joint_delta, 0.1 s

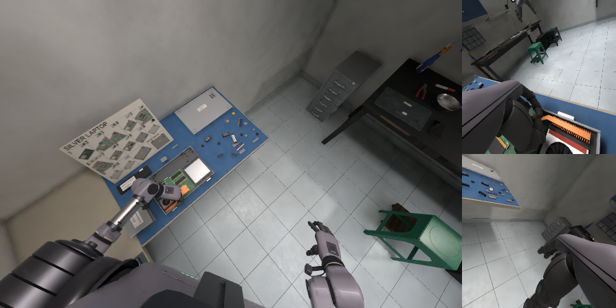R joints -52 27 136 1 -46 27, 230 -330 976, 0 0 -100, 100 0 0, 96, tips 15 -12 123, 26 105 124, 5 106 125, -16 106 122, -40 102 103. L joints -31 31 105 65 -65 -72, 186 321 822, -16 -1 -99, -36 93 5, 0, tips 15 -38 108, 21 -53 111, 5 -45 63, -12 -43 56, -28 -40 51. Torso joints 622. Base. Head 19 69. Camera 213 18 1709, 34 12 -93, 32 -95 0

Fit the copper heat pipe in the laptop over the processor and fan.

R499501500499501502500 L497497502494501501501t503491495i499509494m500500500r500500500l500500500 B500500500
